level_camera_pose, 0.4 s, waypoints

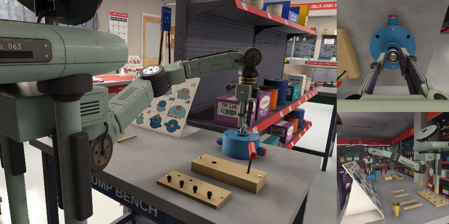R 299 268 978, 0 100 0, 61 0 79, 33. Base. Camera 399, 1 24 97, 100 -3 0
R575567495500600500561500579033 B500500500

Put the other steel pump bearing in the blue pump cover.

R574570494500600500561500579000
